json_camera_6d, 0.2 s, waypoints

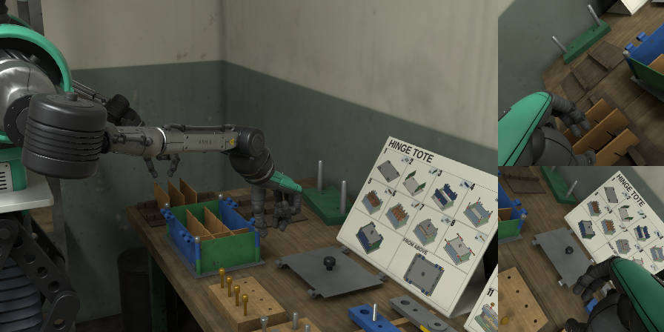R 43 116 1149, 0 95 30, 65 -23 73, 31, tips 15 24 124, 24 70 125, 6 70 125, -10 40 66, -22 39 60. L -245 18 1706, 6 95 32, -96 15 -25, 26, tips 15 -26 124, 24 -67 126, 7 -67 125, -10 -40 66, -22 -39 60. Base. Camera 664, 0 -95 -31
{"right": {"position": [0.043, 0.116, 1.149], "rotation": [-0.763, -0.194, 0.616, 0.646, -0.233, 0.727], "gripper": 0.031, "thumb": [0.015, 0.024, 0.124], "index": [0.024, 0.070, 0.125], "middle": [0.006, 0.070, 0.125], "ring": [-0.010, 0.040, 0.066], "little": [-0.022, 0.039, 0.060]}, "left": {"position": [-0.245, 0.018, 1.706], "rotation": [0.283, 0.288, -0.915, -0.957, 0.147, -0.250], "gripper": 0.026, "thumb": [0.015, -0.026, 0.124], "index": [0.024, -0.067, 0.126], "middle": [0.007, -0.067, 0.125], "ring": [-0.010, -0.040, 0.066], "little": [-0.022, -0.039, 0.060]}, "base": [0.000, 0.000, 0.000]}

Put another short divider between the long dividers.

{"right": {"position": [0.043, 0.116, 1.149], "rotation": [-0.763, -0.193, 0.616, 0.646, -0.232, 0.727], "gripper": 0.031, "thumb": [0.015, 0.024, 0.124], "index": [0.024, 0.070, 0.125], "middle": [0.006, 0.070, 0.125], "ring": [-0.010, 0.040, 0.066], "little": [-0.022, 0.039, 0.060]}, "left": {"position": [-0.254, 0.034, 1.727], "rotation": [0.390, 0.281, -0.877, -0.919, 0.173, -0.353], "gripper": 0.026, "thumb": [0.015, -0.026, 0.124], "index": [0.024, -0.067, 0.126], "middle": [0.007, -0.066, 0.125], "ring": [-0.010, -0.040, 0.066], "little": [-0.021, -0.039, 0.060]}, "base": [0.000, 0.000, 0.000]}
